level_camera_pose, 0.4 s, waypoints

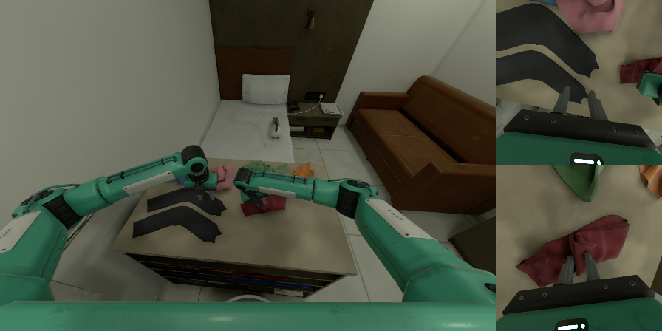R 62 686 428, 37 93 5, 92 -38 13, 22. L -169 566 383, 0 100 0, 100 0 0, 36. Base. Head 0 45. Camera 1518, 0 71 70, 100 0 0
R516672357537593505592462513022 L458642346500600500600500500036 B500500500 E500500

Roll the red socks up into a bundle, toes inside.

R510667356537593505592463513022
